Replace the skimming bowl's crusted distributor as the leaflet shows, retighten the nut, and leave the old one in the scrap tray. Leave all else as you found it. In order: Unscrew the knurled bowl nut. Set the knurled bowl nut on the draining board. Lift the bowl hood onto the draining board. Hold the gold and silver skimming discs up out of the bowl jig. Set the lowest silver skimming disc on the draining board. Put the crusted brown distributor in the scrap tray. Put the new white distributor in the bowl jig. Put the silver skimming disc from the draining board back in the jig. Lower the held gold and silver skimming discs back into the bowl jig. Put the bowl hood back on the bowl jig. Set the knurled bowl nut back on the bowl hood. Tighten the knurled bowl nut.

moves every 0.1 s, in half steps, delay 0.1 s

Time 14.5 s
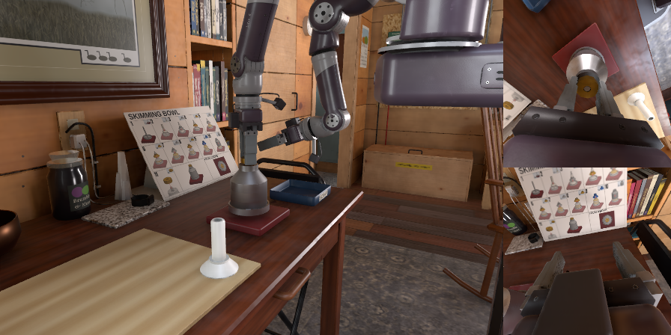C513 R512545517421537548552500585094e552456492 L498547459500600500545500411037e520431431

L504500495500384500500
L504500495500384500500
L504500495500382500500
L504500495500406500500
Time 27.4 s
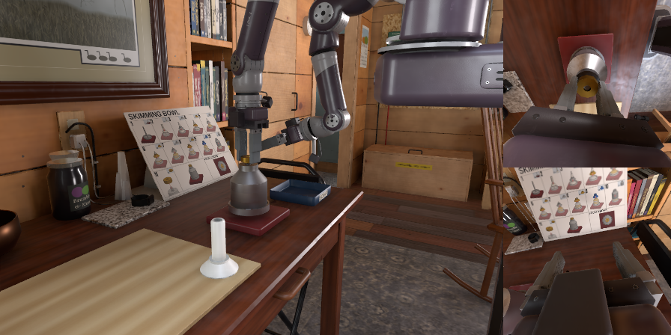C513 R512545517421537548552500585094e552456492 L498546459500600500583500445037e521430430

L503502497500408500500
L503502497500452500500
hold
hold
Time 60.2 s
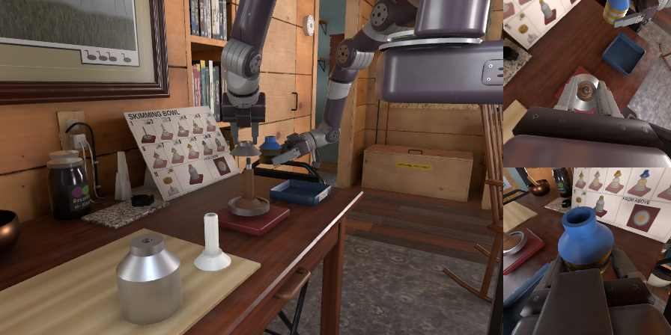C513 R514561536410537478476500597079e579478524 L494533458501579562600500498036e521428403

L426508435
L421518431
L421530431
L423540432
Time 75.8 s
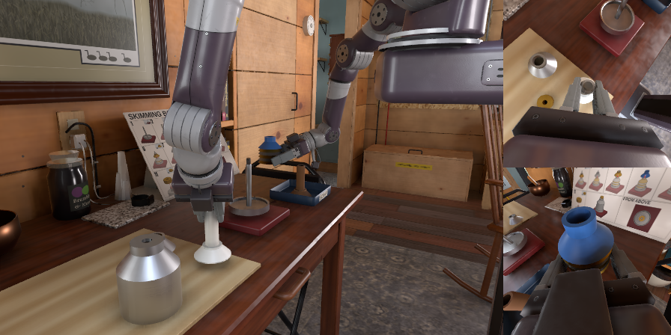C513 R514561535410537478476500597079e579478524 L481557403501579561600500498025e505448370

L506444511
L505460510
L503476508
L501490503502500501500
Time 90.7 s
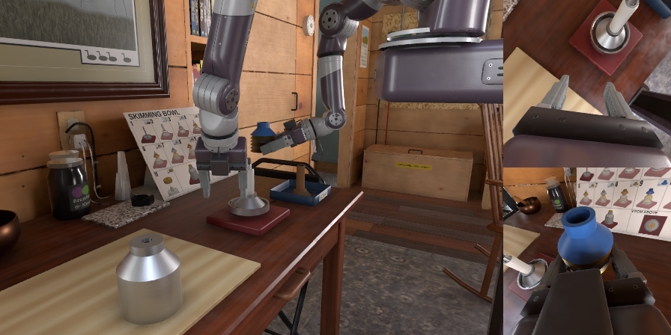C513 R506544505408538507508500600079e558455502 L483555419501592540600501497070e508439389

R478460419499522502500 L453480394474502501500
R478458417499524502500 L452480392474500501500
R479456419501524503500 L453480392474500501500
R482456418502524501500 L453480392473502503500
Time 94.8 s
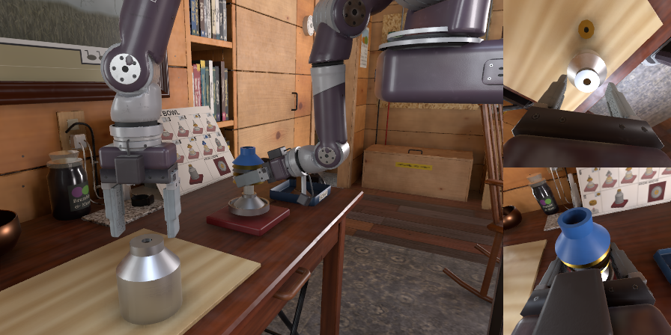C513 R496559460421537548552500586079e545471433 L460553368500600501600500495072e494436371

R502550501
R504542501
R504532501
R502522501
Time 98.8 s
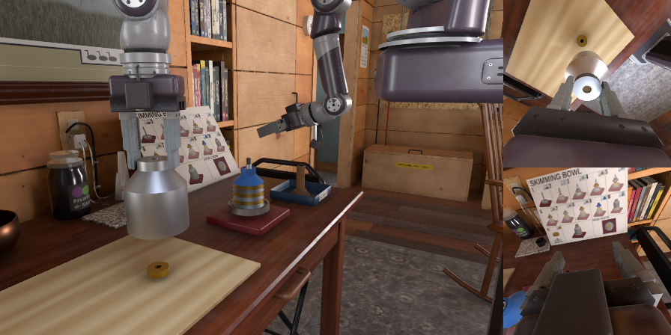C513 R512534516421537548552500586094e553445491 L463530376500600500600500494049e503417376

R502500505
hold
hold
hold
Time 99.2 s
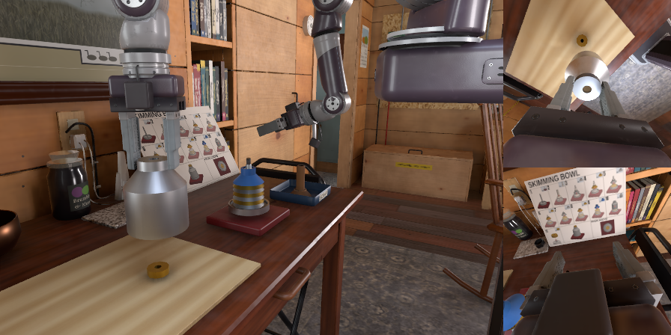C513 R512534517421537548552500585094e554445492 L463530375500600500600500494049e503417376

hold
L506490507
L512482520
L521476545
L531474570
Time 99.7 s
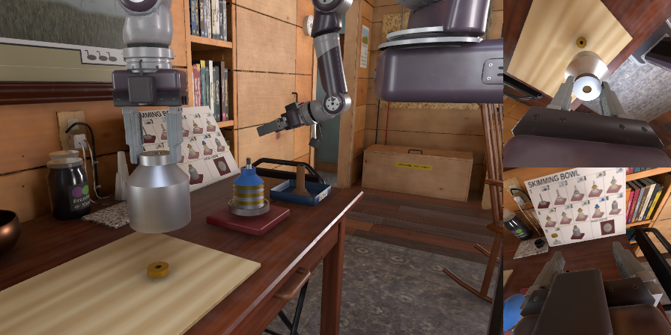C513 R512534517421537548552500585094e554445492 L465527380500600500600500494049e506414378

L537474587
L543476594
L546476597
L546476597
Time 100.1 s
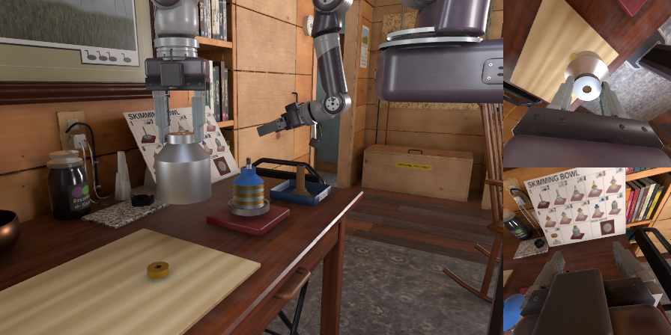C513 R512534517421537548552500585094e554445492 L473521399500600500600500494049e512408389

L545478596
L545478596
L544478598
L543476600
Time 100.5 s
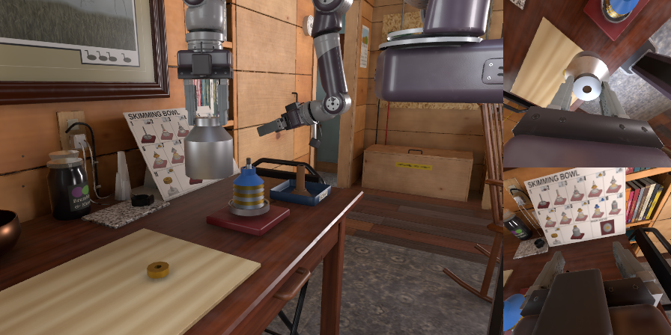C513 R512534517421537548552500585094e554445492 L481517419500600499600500494049e519406399

L543474600
L544476598
L545478596
L545478596
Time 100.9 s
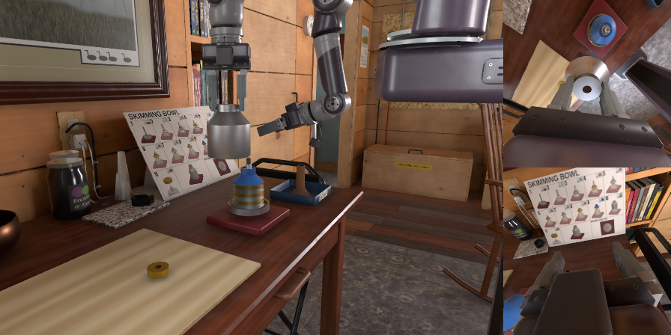C513 R512534517421537548552500585094e554445492 L490512440500600500600500494049e526405409

L544484592
L539496588
L530526567
L520554544
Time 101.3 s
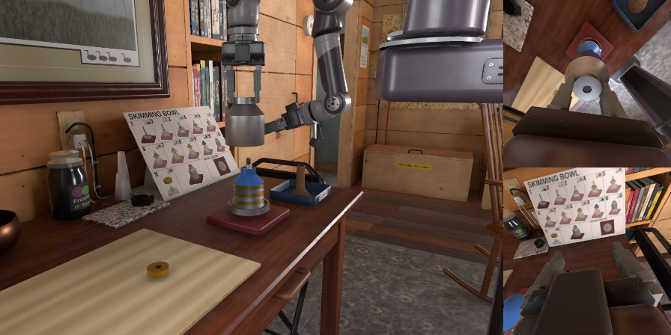C513 R512534517421537548552500585094e554445492 L497511457500600499600500494049e529408418

L510570519
L504576506
L501578498
L501578496
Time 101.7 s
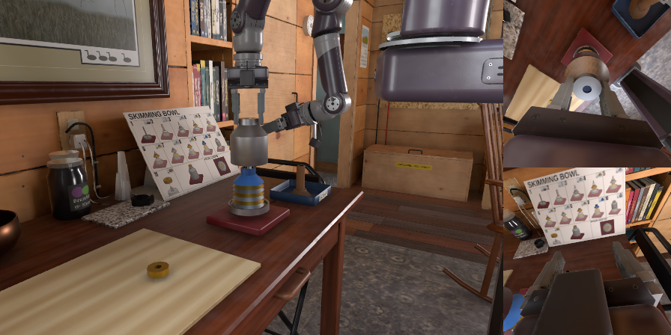C513 R512534517421538548552500585094e554445492 L498527460500600500600500494049e526417425

L501578496
L501578496
L500566496
L499552497
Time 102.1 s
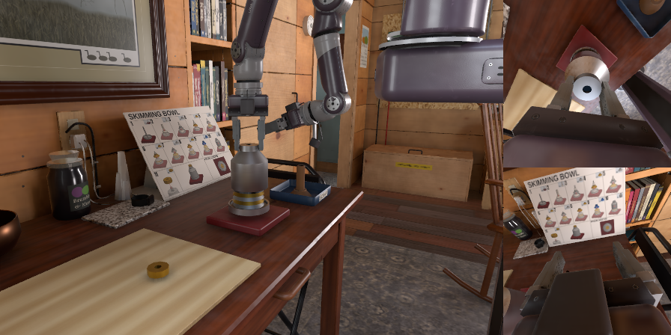C513 R512534517421538548552500585094e554445492 L498542460501600500600499494049e522428429

L501540498
L503534497
L503530499
L500524500
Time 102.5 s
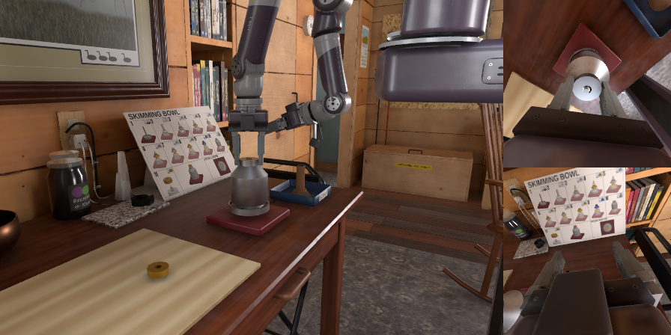C513 R512534517421537548552500585094e554445492 L498549460500600500600500494049e520434431

L500514500
hold
hold
L504502501500500500523
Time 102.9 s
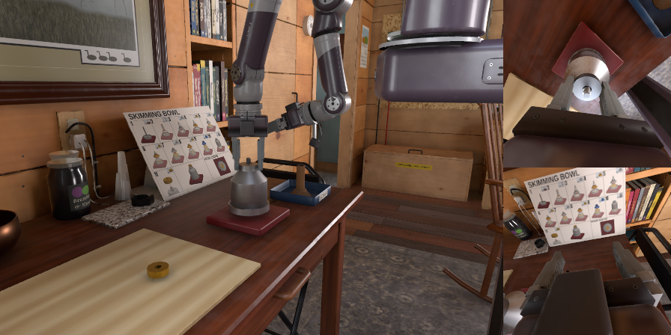C513 R512534517421537548552500585094e554445492 L498551460500600500600500494049e520435431

hold
hold
hold
hold
L501490498
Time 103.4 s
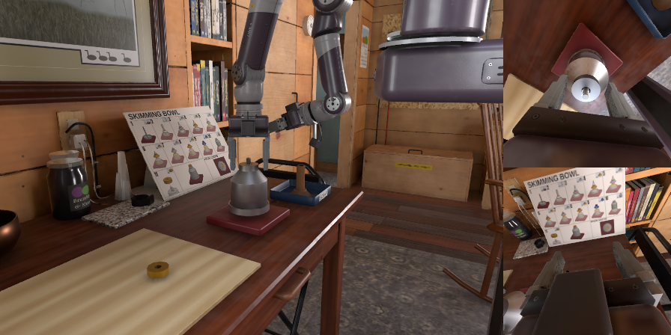C513 R512534517421537548552500585094e554445492 L498551460500600500600500494072e520435431

L500476496
L494462487
L487460473500500500503
L474480451
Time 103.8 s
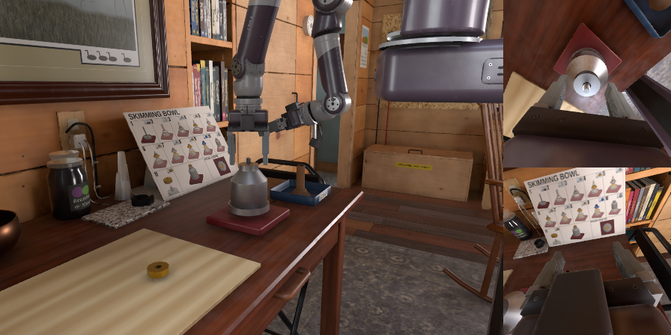C513 R512534517421537548552500585094e554445492 L497545459500600500600500494072e520429428

L459506433500500500494
L450524419
L445528415
L446530411
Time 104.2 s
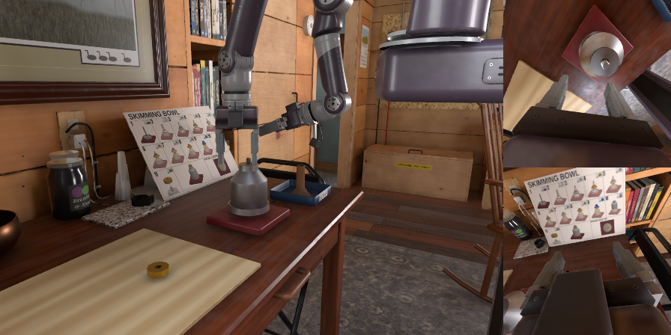C513 R512534517421537548552500586094e554445492 L489546445501600500600499494069e512430420

L447530409499500502497
L448532407499500502507
L446532406
L447530409
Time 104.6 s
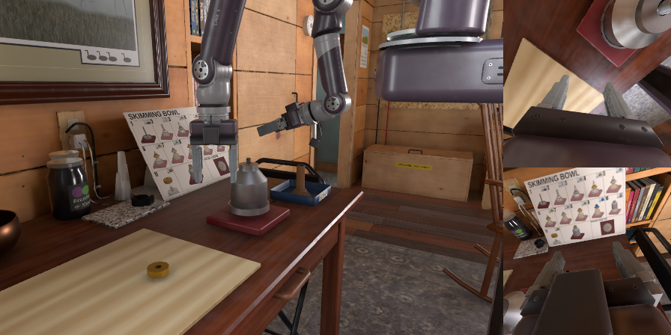C513 R512534517421537548552500586094e554445492 L478552426501600501600500494066e503434408

L446530411497500501496
L444530410
L444532410499500502500
L447540413
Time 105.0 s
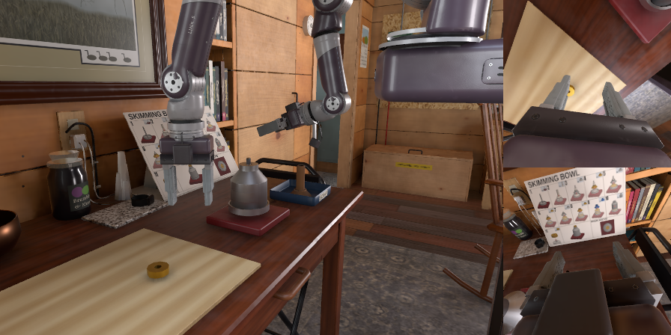C513 R512534517421537548552500586094e554445492 L466558407501600500600499494062e495441396

L453550422
L465564440
L480572462499500502503
L490560481
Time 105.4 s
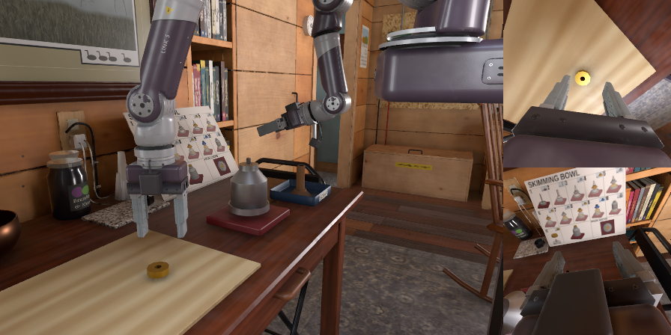C513 R512534517421537548552500586094e554445492 L458569393501600501600499494063e489453387

L498542493499500502495
L500520500
hold
L502502501499500502500
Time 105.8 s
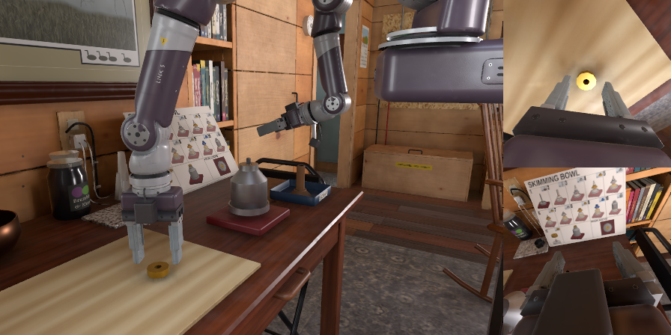C513 R512534517421537548552500585094e554445492 L457577391501600501600499494060e489459386

hold
hold
L500500500
hold
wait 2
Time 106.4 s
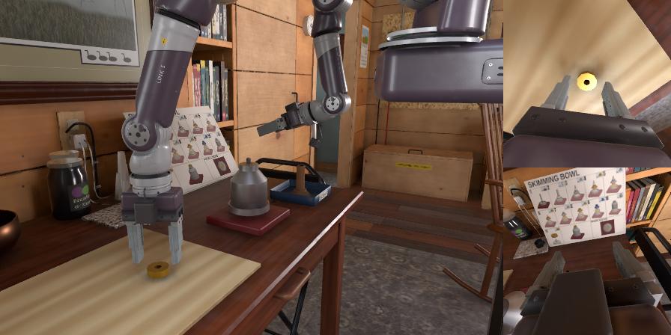C513 R512534517421537548552500585094e554445492 L457577391500600500600500494060e489459386

L503512499
L503522499
L500528500
L500526500
L502520501
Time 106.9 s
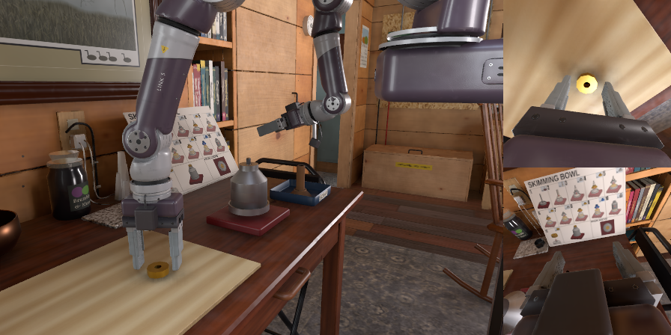C513 R512534517421537548552500585094e554445492 L457581391500600500600500494060e489463386

L502510501
L502504501
hold
L503502499500500500466
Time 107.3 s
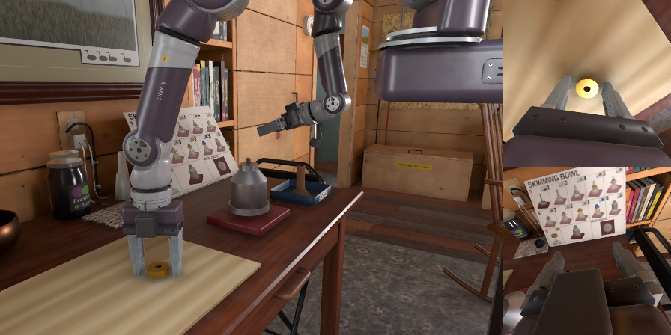C513 R512534517421537548552500585094e554445492 L457583391500600500600500494060e489465387

hold
hold
hold
L502496501
